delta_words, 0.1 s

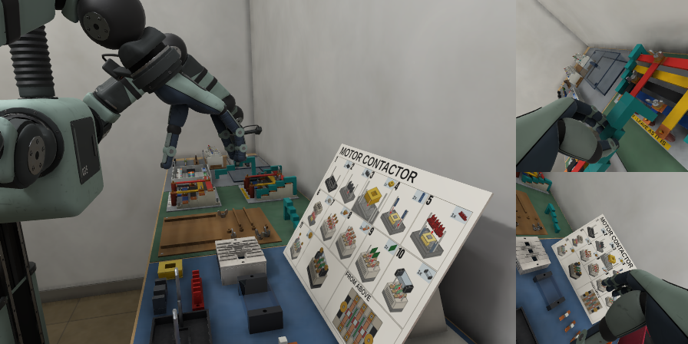R -82 91 479, -1 100 0, 89 0 46, 81, tips 13 -10 103, 18 89 104, 3 90 105, -11 90 102. L -85 258 1250, 0 100 0, 13 0 -99, 13, tips 13 -26 104, 19 -52 105, 5 -52 105, -8 -35 48. Base. Camera 394, -1 23 97, 100 4 0

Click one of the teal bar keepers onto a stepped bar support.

R right 0 tipaway 0 L left 47 up 2 away 31 ccw 1 close 12t501482494i498509497m500509496r500499499 B500500500
